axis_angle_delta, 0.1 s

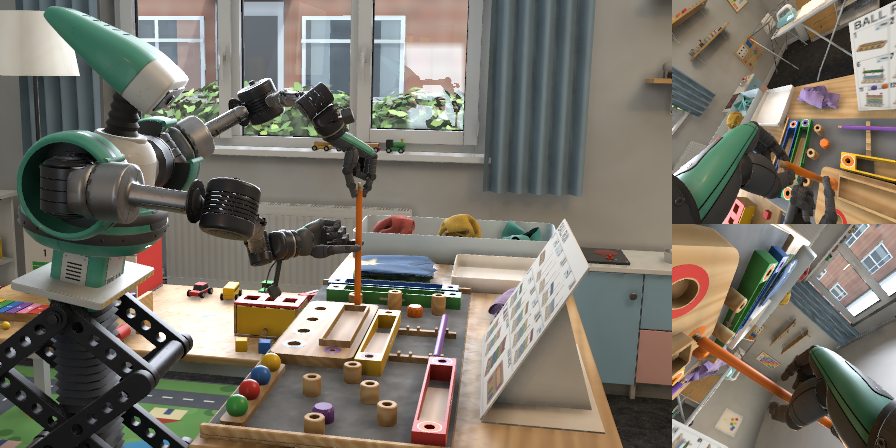R 520 175 172, 100 0 3, 0 100 1, 20, tips 15 22 124, 15 71 125, 7 43 74, -10 40 66, -22 39 59. L 526 174 294, 0 0 -100, -77 -64 0, 2, tips 15 -34 124, 16 -58 125, 7 -45 63, -10 -42 56, -22 -41 51. Base. Camera 731 -1541 549, -14 97 -19, 99 15 1

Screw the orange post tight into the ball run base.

right position: 0.0 0.0 0.0; thumb: 0.0 -0.1 0.0; index: 0.0 -0.1 0.0; middle: 0.0 0.0 0.1; ring: 0.0 0.0 0.0; little: 0.0 0.0 0.0
left position: 0.0 0.0 -0.1; rotation: 0.02 -0.02 -1.00 4.0; gripper: 0.0; thumb: 0.2 -1.6 -0.5; index: 0.3 1.4 -0.5; middle: 0.0 0.0 0.0; ring: 0.0 0.0 0.0; little: 0.1 0.1 0.0
base: 0.0 0.0 0.0
